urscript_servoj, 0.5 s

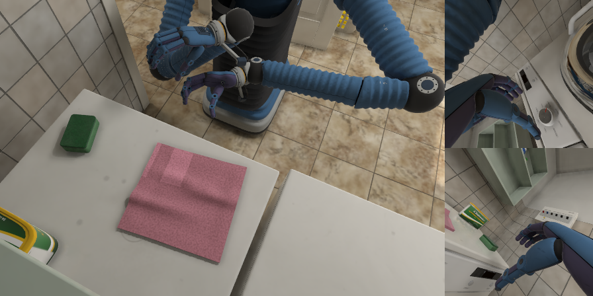R joints 64 2 -49 122 -59 -110 35, 706 -28 920, 67 -47 -57, 47 -33 82, 90, tips 15 -11 143, 23 94 142, 6 94 142, -10 94 138. L joints 96 50 -103 136 146 53 -158, 687 54 777, 100 0 0, 0 99 -14, 82, tips 15 7 142, 23 -90 142, 6 -90 142, -11 -91 138. Torso joints 131. Camera 1138 324 1508, -42 -18 -89, -42 91 2
servoj([1.1166, 0.0324, -0.8473, 2.1287, -1.0242, -1.9142, 0.6169]) # right
rq_move(57) # right
set_thumb([0.015, -0.011, 0.143]) # right
set_index([0.023, 0.094, 0.142]) # right
set_middle([0.006, 0.094, 0.142]) # right
set_ring([-0.010, 0.094, 0.138]) # right
servoj([1.6813, 0.8704, -1.8015, 2.3685, 2.5452, 0.9300, -2.7532]) # left
rq_move(75) # left
set_thumb([0.015, 0.007, 0.142]) # left
set_index([0.023, -0.090, 0.142]) # left
set_middle([0.006, -0.090, 0.142]) # left
set_ring([-0.011, -0.091, 0.138]) # left
set_torso([0.131])

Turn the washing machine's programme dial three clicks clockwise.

servoj([1.1167, 0.0326, -0.8464, 2.1289, -1.0237, -1.9143, 0.6165]) # right
rq_move(56) # right
set_thumb([0.015, -0.012, 0.143]) # right
servoj([1.6787, 0.8704, -1.8032, 2.3842, 2.5501, 0.9445, -2.7647]) # left
rq_move(57) # left
set_thumb([0.014, 0.012, 0.143]) # left
set_index([0.023, -0.094, 0.142]) # left
set_middle([0.006, -0.093, 0.142]) # left
set_ring([-0.011, -0.094, 0.138]) # left
